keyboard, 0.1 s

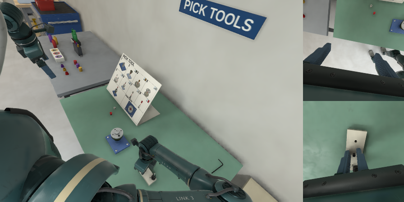R 48 716 298, 0 100 -1, 54 0 84, 17. L -396 368 559, 9 95 28, 57 19 -80, 110. Base. Camera 747, 8 68 73, 99 -11 0

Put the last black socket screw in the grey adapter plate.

R> f1 s1 x17
